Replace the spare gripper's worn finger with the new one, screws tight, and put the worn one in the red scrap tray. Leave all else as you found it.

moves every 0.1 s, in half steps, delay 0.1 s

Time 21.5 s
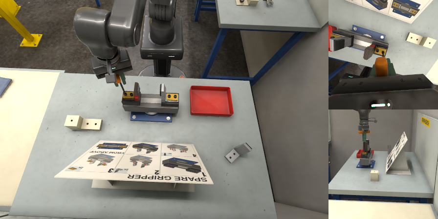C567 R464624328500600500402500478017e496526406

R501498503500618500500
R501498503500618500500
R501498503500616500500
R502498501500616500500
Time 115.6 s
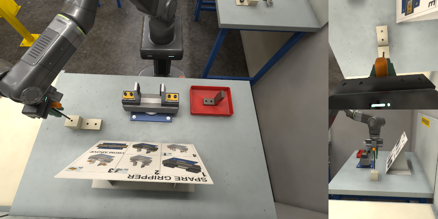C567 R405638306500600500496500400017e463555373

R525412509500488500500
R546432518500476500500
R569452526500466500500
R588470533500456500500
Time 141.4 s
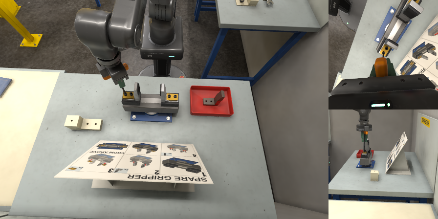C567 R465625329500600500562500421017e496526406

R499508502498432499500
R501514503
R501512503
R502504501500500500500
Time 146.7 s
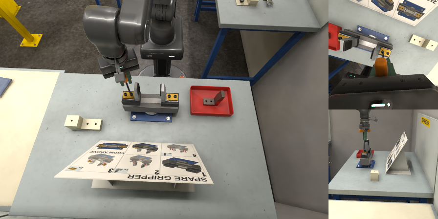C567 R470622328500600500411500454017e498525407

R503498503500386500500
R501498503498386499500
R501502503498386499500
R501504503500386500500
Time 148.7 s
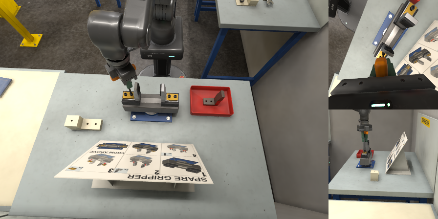C567 R471625328500600499546499411017e498525407

R502502501500618500500
R501502503500616500500
R501502503501616498500
R501502503501618498500
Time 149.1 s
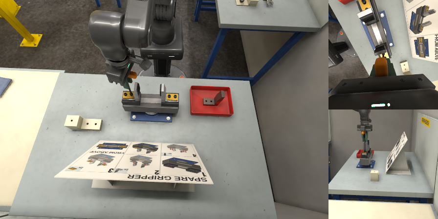C567 R471626328500600499461499408017e498525407

R502502501501618498500
R501502503501616498500
R501502503501616498500
R501502503501618498500
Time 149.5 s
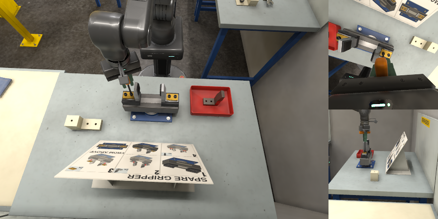C567 R471626328500600499404500472017e498525406

R502502501501618498500
R502502501501616498500
R502502501501616498500
R501502503501616498500
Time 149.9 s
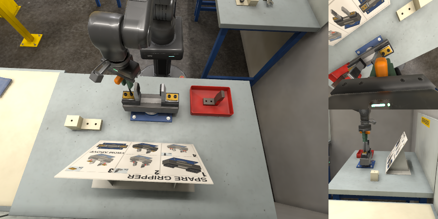C567 R471626328500600500417500556017e498525406

R501502503500618500500
R501502503500618500500
R501502503498616499500
R501502503498616499500
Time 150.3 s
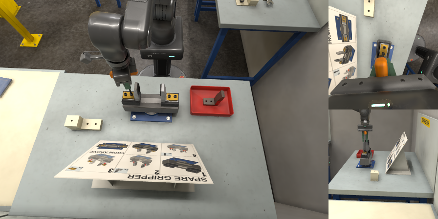C567 R470626328499600500491500600017e498526406

R501502503498618499500
R501502503501618498500
R501500503501608498500
R501492503500568500500
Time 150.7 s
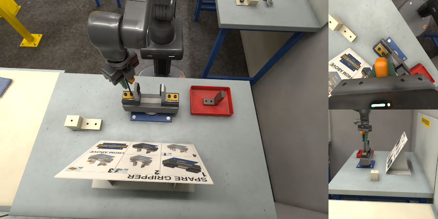C567 R470626328500600500571500570017e498525406

R501484503499516502500
R500484500500454500500
R500492500500406500500
R500498500500386500500
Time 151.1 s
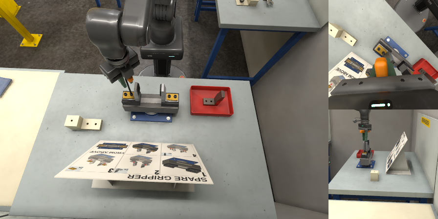C567 R470624328500600500566500575017e498525407

R500498500500384500500
R502498501500384500500
R501500503500384500500
R501500503500384500500
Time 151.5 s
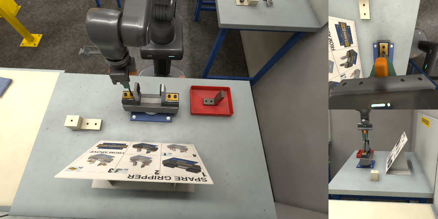C567 R470624328500600500483500599017e498525407

R501498503500382500500
R503498503500382500500
R503498503500384500500
R502498501500384500500
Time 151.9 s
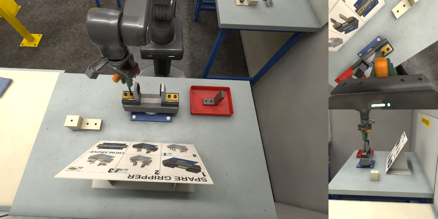C567 R471624328500600500413500549017e498525407

R501498503500384500500
R501498503500382500500
R501498503500382500500
R501500503500384500500
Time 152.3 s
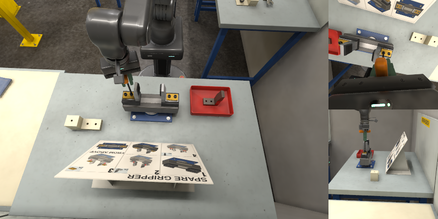C567 R471624328500600500407500462017e498525407

R501500503499384502500
R501498503499382502500
R501498503500382500500
R500498504500384500500
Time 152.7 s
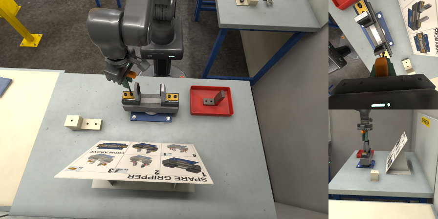C567 R471624328500600500472500404017e498525407

R498498504500384500500
R498498504500384500500
R499500502500384500500
R501498503500382500500
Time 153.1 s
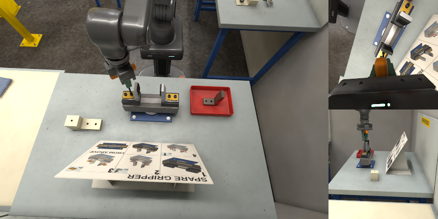C567 R471624328500600500557500418017e498525407

R501500503500390500500
R499508502498432499500
R499514502
R499510502
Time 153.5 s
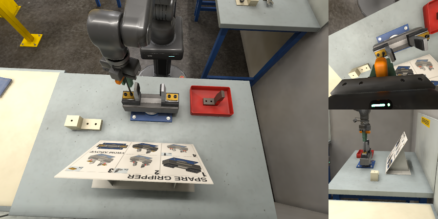C567 R471625328500600500595500468017e498525407

R501504503500500500500
R501502503
hold
R501502503502508501500
R501502503502550501500
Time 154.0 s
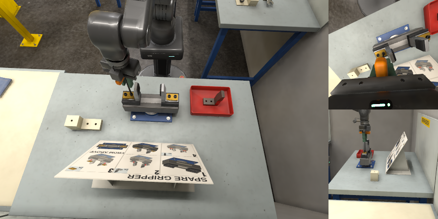C567 R471626328500600500595500467017e498525407

R501502503500594500500
R501502503500614500500
R502502501500618500500
R502502501502620501500
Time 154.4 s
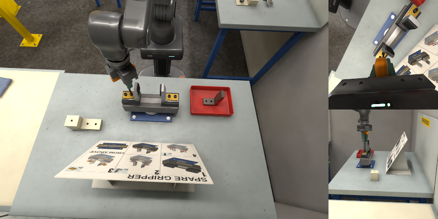C567 R471626328500600500552499415017e498525407

R502502501500620500500
R502502501500618500500
R502502501500618500500
R502502501500618500500
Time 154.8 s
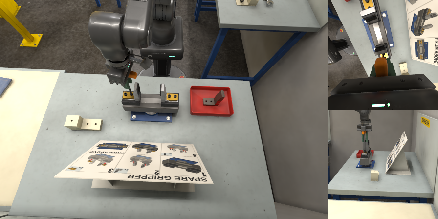C567 R471626328500600500466500406017e498525406

R501502503500618500500
R501502503501620498500
R501502503501620498500
R501502503501618498500
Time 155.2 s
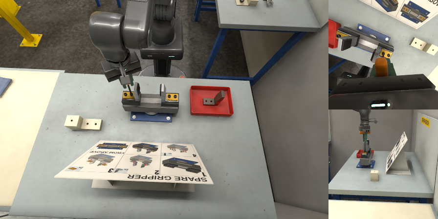C567 R471626328500600500405500468017e498525406

R501502503500618500500
R501502503500618500500
R501502503501618498500
R501502503499620497500
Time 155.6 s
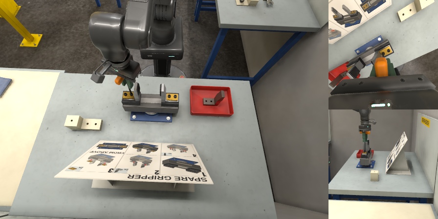C567 R471626328499600500416499554017e498525406

R500502504498620499500
R501502503500618500500
R501502503501618498500
R501502503501618498500
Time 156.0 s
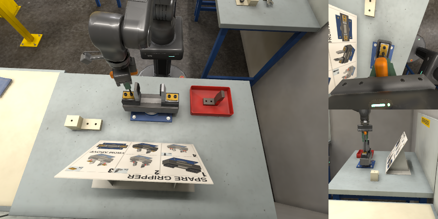C567 R470626328499600500490500599017e498525406

R500502504500618500500
R500502504500618500500
R500500504500610500500
R501492503500570500500
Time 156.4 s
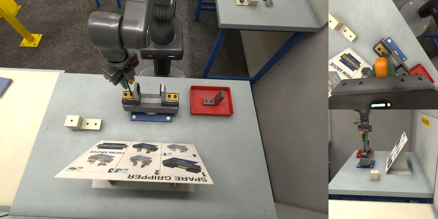C567 R470626328500600500570500571017e498525406

R501484503500516500500
R501484503500454500500
R499494502500406500500
R500498500500388500500
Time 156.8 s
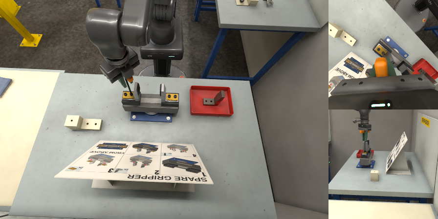C567 R470624328500600500566500575017e498525407

R500498500500384500500
R502498501500384500500
R502498501500384500500
R502498501500382500500
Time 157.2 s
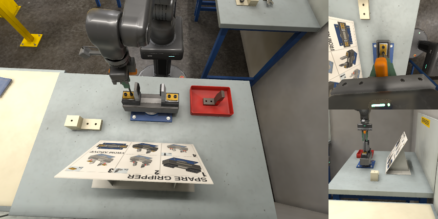C567 R470624328500600500484500599017e498525407

R502498501500382500500
R501500503500384500500
R501500503500384500500
R501498503500384500500
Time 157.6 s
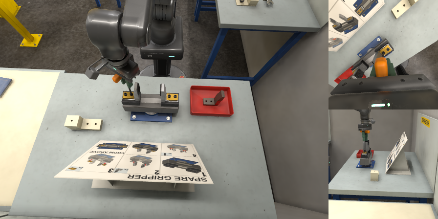C567 R471624328500600500413500549017e498525407

R503498503500382500500
R503498503500382500500
R501498503500384500500
R499498502500384500500
